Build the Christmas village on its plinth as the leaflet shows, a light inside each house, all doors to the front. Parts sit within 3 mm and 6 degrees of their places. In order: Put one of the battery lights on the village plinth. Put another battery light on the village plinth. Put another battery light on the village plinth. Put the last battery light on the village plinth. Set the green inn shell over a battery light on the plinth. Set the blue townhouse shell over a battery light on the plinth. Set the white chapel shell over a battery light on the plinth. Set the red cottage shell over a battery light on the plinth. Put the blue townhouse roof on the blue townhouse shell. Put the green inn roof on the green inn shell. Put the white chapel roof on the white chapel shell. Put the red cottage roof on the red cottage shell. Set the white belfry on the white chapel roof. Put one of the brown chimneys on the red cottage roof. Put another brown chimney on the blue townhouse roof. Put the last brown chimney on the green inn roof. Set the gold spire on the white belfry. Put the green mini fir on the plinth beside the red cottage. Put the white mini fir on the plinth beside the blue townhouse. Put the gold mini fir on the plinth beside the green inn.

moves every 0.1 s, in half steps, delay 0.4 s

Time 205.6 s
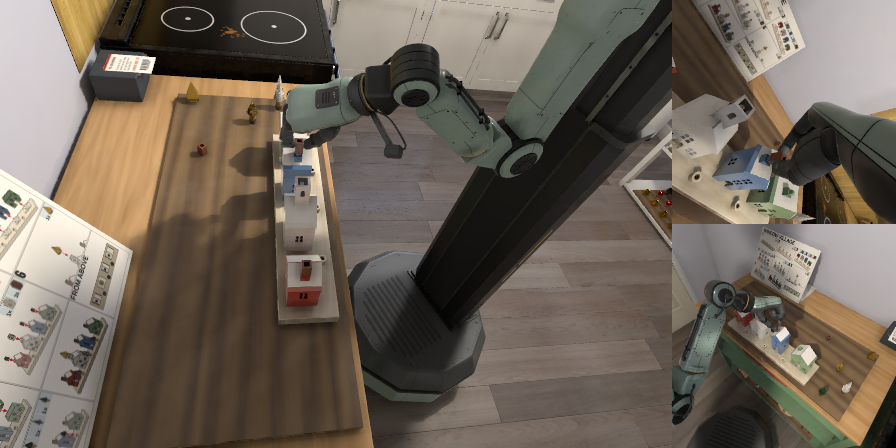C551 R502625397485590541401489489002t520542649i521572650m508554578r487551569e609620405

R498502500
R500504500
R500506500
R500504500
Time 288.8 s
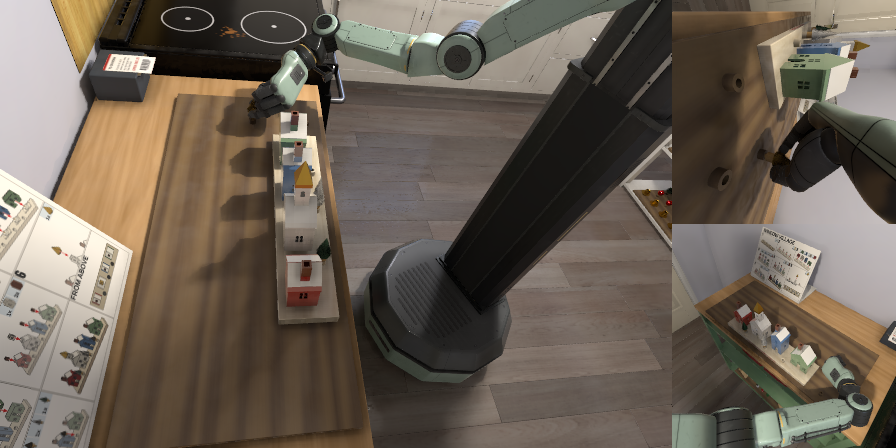C551 R472658464421561498502499400012t520532649i521574650m508552578r487550570e586598455

R500486500
R500490500
R498492500
R498494500
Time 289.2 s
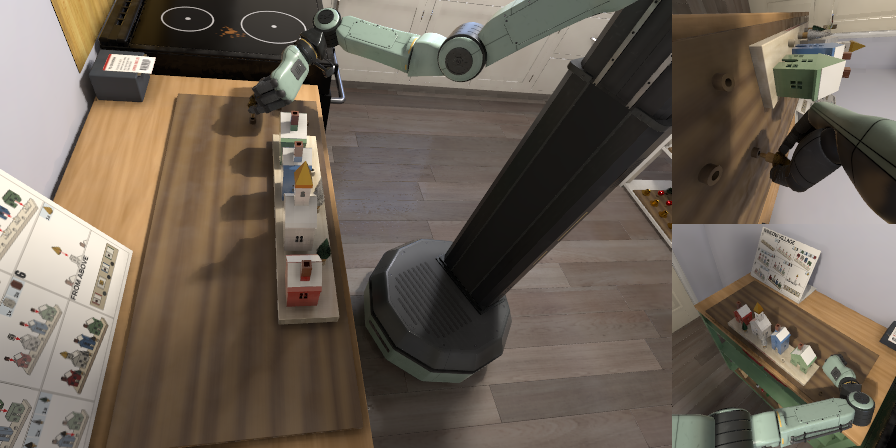C551 R473654464421561498502500400012t519532649i521573650m508553576r487551568e587599454

R500496500
hold
hold
hold
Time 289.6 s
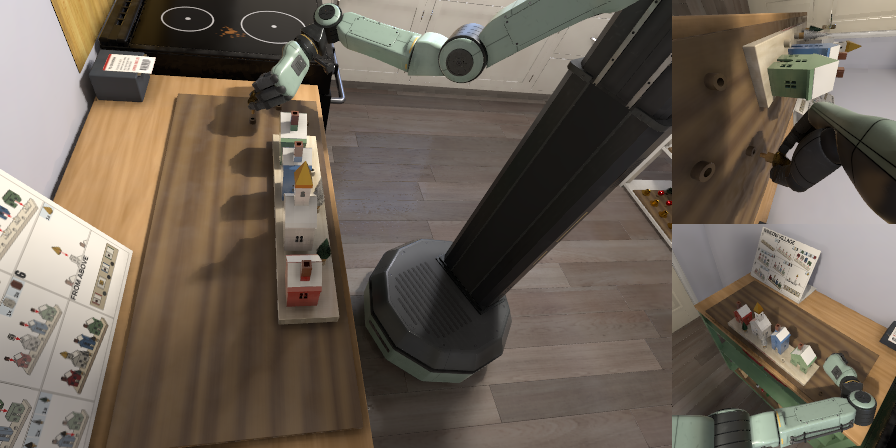C551 R472652465421561498502500400013t519532649i521573650m508554575r487551568e587599454

R504498499
R508498500
R516498502
R523496505502498500500
R535496508
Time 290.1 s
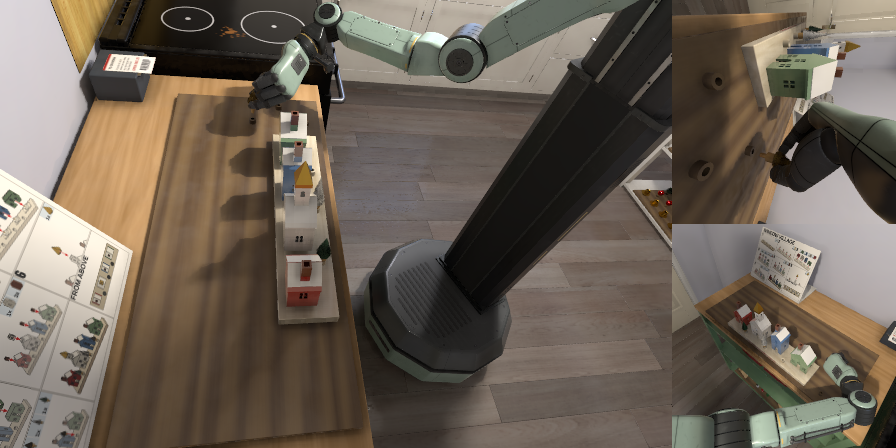C551 R473652464421561498502499400013t519532649i521573650m508554575r487551568e588600454

R543496508502498500500
R550494507502496499500
R555490509502496499500
R567490511502496500500
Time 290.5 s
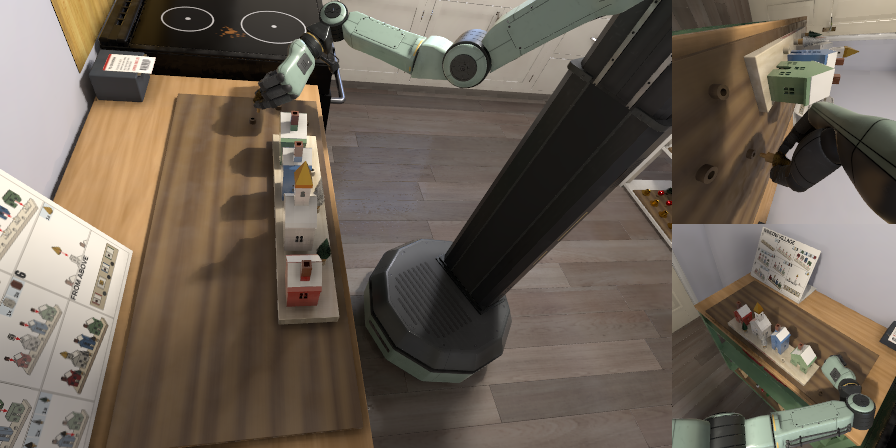C551 R478651466421561498503500400013t519532649i521573650m508554575r487551568e592603453

R577490514504496501500
R585488513504494499500
R592488509502494499500
R591490498502494499500t501509497i501493498
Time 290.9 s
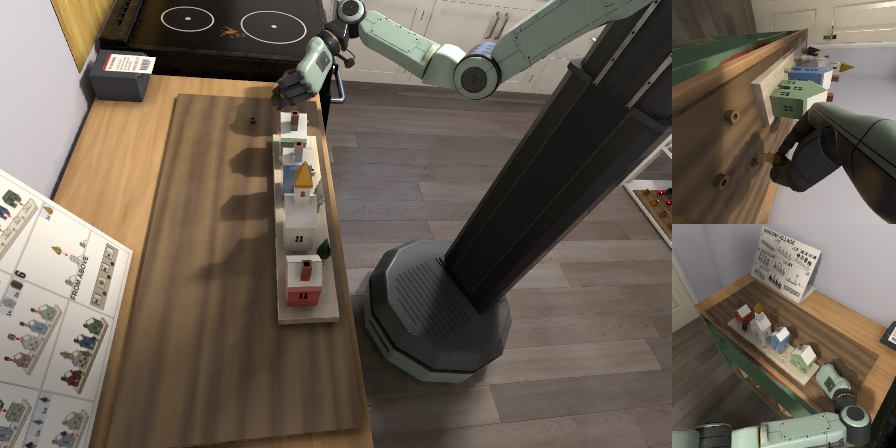C551 R491649468421561497506502400013t519532649i521573650m508554575r487551568e602608451

R578490481504496499500
R549494450
R521500419500498498500
R508502401
